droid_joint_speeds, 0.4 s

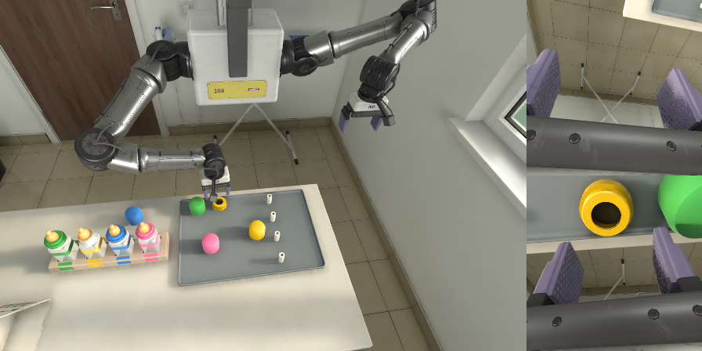R joints 76 34 -110 128 64 -76 94, 329 -104 72, -1 0 -100, 10 -100 0, 68. L joints -16 116 26 130 114 -80 48, 355 347 370, 0 0 -100, 0 -100 0, 94. Torso joints 347. Base. Camera 1008 -81 940, -64 14 -76, 15 99 5

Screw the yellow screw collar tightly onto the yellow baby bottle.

[-0.01, -0.04, -0.07, -0.03, -0.05, 0.04, -0.10, 0.28, 0.01, 0.00, 0.00, 0.00, 0.00, -0.01, 0.00, 0.00, -0.002, 0.000, 0.000, 0.000]
